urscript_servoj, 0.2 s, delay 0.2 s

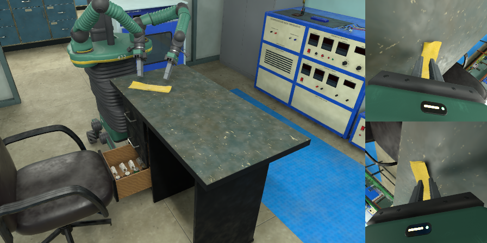R joints -14 46 57 121 -82 75 74, 375 51 657, 52 -29 -80, -56 59 -58, 18. L joints 72 72 78 118 -58 39 -110, 497 167 656, 26 -53 -80, 56 -59 58, 18. Torso joints 528. Base. Camera 1895 -592 1370, -71 44 -55, 53 85 0
servoj([-0.2459, 0.8094, 0.9873, 2.1194, -1.4379, 1.3141, 1.2993]) # right
rq_move(214) # right
servoj([1.2614, 1.2484, 1.3576, 2.0532, -1.0129, 0.6754, -1.9282]) # left
rq_move(212) # left
set_torso([0.528])
set_base([0.000, 0.000, 0.0000])

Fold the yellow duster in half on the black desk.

servoj([0.5335, 0.6183, 1.3073, 2.2785, -1.1314, 0.7786, 0.8986]) # right
servoj([1.0627, 1.0033, 1.3435, 1.9678, -0.8667, 0.8281, -1.5190]) # left
set_base([0.000, 0.000, 0.0009])
